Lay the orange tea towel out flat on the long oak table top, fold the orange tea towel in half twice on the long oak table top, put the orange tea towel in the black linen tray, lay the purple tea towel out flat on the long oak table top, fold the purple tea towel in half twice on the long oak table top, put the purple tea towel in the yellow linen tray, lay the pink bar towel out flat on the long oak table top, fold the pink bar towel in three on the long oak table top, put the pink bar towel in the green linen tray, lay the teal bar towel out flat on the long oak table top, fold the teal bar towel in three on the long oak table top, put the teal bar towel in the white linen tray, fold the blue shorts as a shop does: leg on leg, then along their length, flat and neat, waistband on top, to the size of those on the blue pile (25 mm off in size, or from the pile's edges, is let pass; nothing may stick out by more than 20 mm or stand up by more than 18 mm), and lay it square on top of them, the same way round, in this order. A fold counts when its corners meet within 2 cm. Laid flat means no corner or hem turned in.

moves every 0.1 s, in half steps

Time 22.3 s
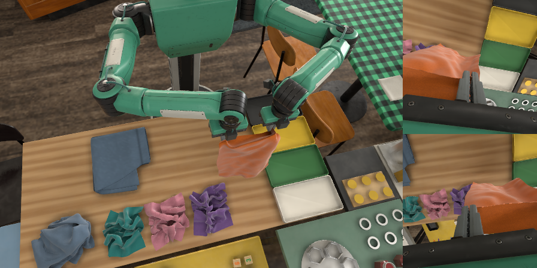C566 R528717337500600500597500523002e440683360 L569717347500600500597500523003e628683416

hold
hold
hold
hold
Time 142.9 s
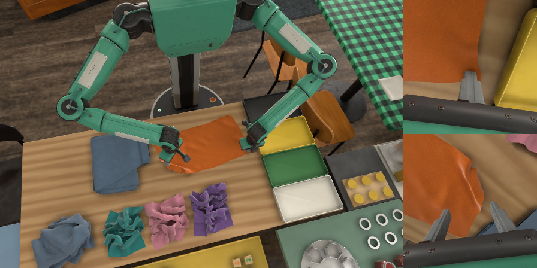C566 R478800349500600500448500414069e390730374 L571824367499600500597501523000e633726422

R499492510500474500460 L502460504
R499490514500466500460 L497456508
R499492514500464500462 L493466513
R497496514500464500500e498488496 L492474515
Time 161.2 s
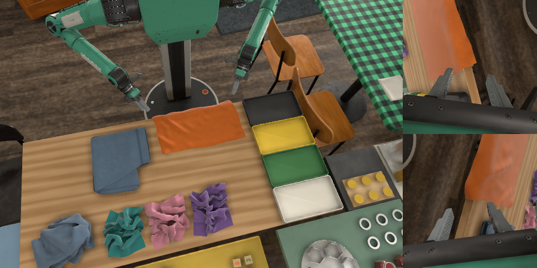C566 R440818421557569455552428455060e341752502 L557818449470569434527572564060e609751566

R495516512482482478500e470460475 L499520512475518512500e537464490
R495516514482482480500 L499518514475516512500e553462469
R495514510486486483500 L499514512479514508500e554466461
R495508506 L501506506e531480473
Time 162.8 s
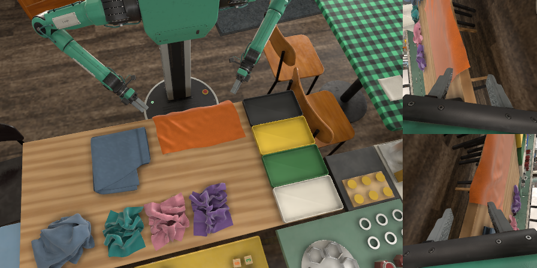C566 R439822423572553455545415472072e334743492 L557823451456553428528585546066e619743559

hold
hold
hold
hold
R509512493500500500464 L495510489500500500493
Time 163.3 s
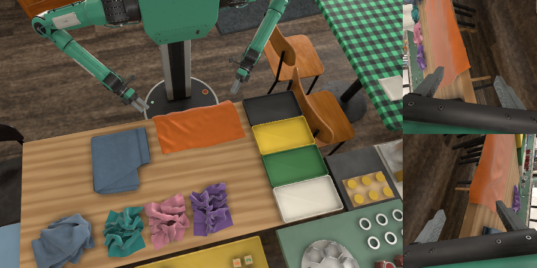C566 R439822423572553455545415472090e334743492 L557823451456553428528585545090e619743559

R516524485 L490522479e489536489
R516528481 L486526475498502500493e485542486
R514526483 L486526477500502500493e485538484
R509516491 L489516485500500500493e491524489
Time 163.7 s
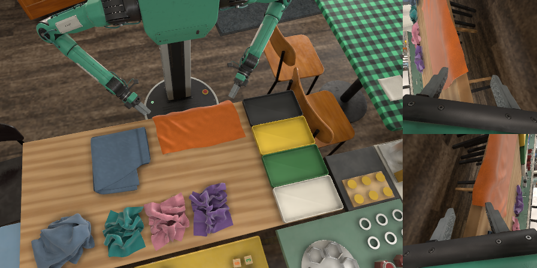C566 R442827420572553455545415472054e337750489 L554828446455553428528585545076e617751556

L496506496500500500493
L500500502500500500493
L500498502500500500493
L500498502500500500492
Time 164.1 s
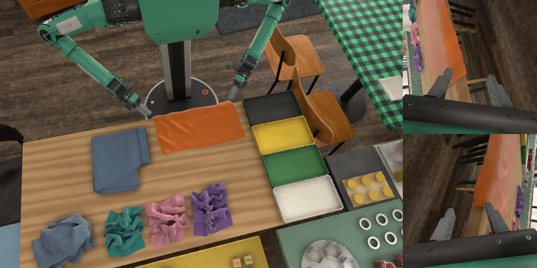C566 R443828419572553455545415472054e337751489 L554829446455553428528585545062e616752555

R500500500 L500498500
R509500495e506512503 L495498489
R517500490e512522503 L488498479
R521500486e516526502 L484498474
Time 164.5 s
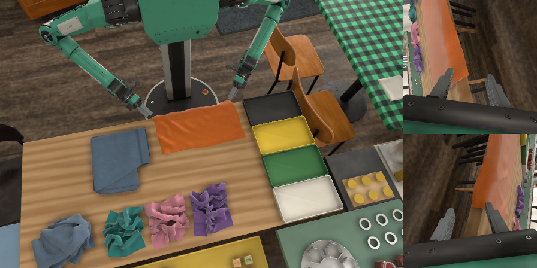C566 R444828418572553455545415472054e338753489 L552829443455553428528585545057e615755555

R521500486e516524500 L485498472
R523500488e516526500 L487498473
R523500488e516526500 L486498475
R523500488e518526500 L484498476
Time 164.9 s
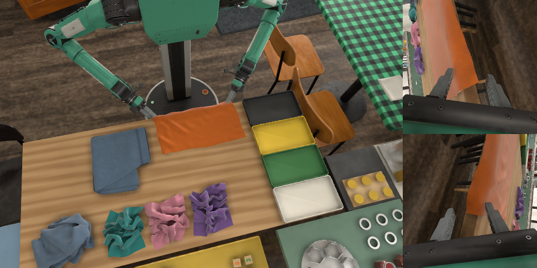C566 R449828415572553455545415472054e342759489 L549828437456553428528585545057e612761553

R521500488e518524500 L484500478
R513498493e512516501 L491500487
R504498498e504506500
hold
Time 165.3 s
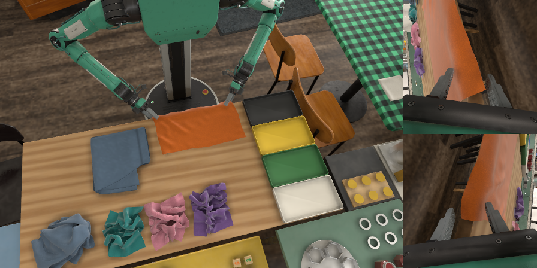C566 R452828413572553455545415472054e344762489 L547828434455553428528585545057e609765551

hold
hold
hold
R500490500 L500494500
R500482502 L498488502
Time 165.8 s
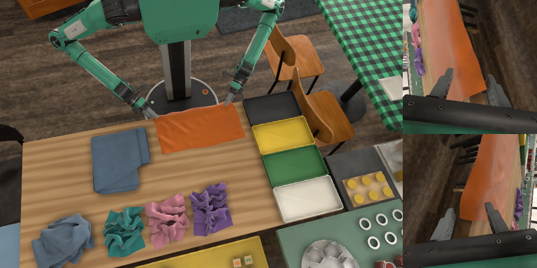C566 R452827413572553455545415472054e344762489 L547828434455553428528585545057e610764551

R497480506 L497484506
R497480512 L499482510
R499484512 L499480508
R499486506 L500478504
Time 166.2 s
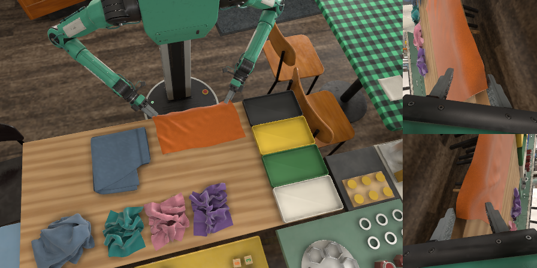C566 R452823415572553455545415472054e343760492 L547824436455553428528585545057e609763554

R500486504 L500480504
R499486506 L498480504
R498480504 L498476504
R498474504 L498472502
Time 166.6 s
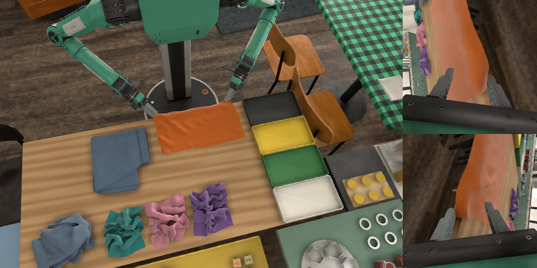C566 R452820416572553455545415472054e343759493 L547819436455553428528585545057e609762555

R500482502 L500480500
R500492500
hold
hold
hold
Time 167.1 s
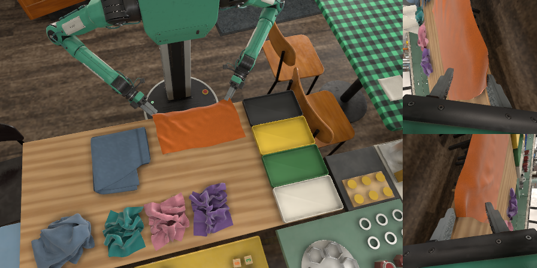C566 R451818416572553455545415472054e342758494 L547817436455553428528585545057e609761556

R500492500495500491500 L498492500491500505500
R502486498491500485500 L498484498485500509500
R502482498490500483500 L500480498483500510500
R500480498488498481500 L500480498481500512500
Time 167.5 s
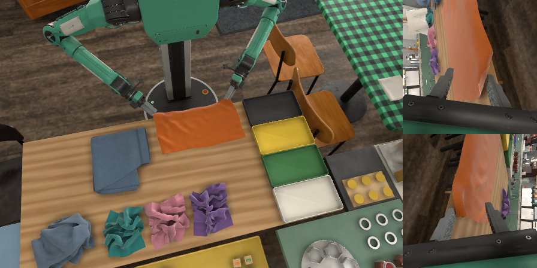C566 R452816416576544453538410477054e340755490 L547815436453544424523590538057e613758555

R500480498488500481500 L500480498481500512500
R500482496490500483500 L500482498483500510500
R500490500493500489500 L502488500489500507500
hold
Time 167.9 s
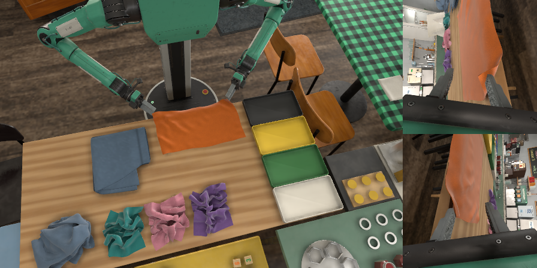C566 R452813415581531450527405484054e337752484 L547812435450531419516595527057e618754551

R500498502
hold
hold
hold
R504500498 L496500496
